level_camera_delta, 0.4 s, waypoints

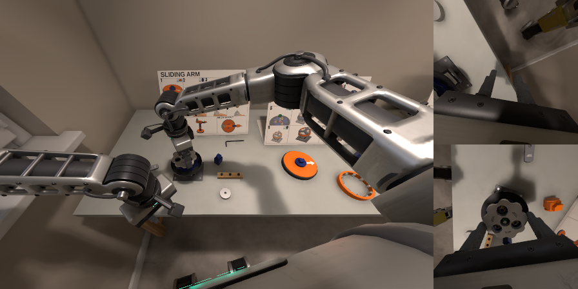R -119 421 318, 0 100 0, -50 0 87, 87. L -156 439 129, 0 100 0, -64 0 -77, 40. Base. Head -14 49. Camera 530, 0 75 66, 100 0 0

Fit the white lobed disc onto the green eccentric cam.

R501515500500500500490 L500499501 B500500500
